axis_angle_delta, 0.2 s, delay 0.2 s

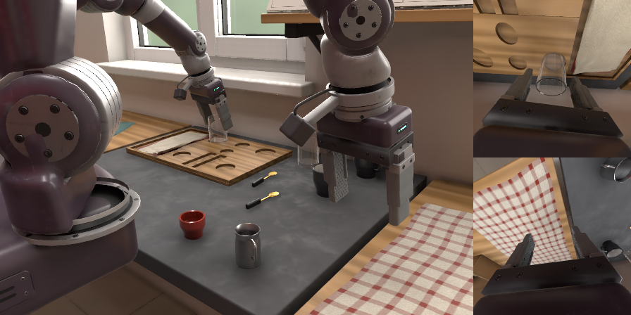R 337 -378 933, 21 -2 -98, 9 100 0, 75. L 640 225 868, 32 -3 -95, 9 100 0, 75. Base. Camera -95 -594 1161, 66 67 -34, 70 -71 -4

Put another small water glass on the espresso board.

right position: 0.0 0.0 0.0
left position: -3.3 -3.0 3.9; rotation: -0.13 -0.76 -0.64 7.3; gripper: 7.8
base: 0.0 0.0 0.0
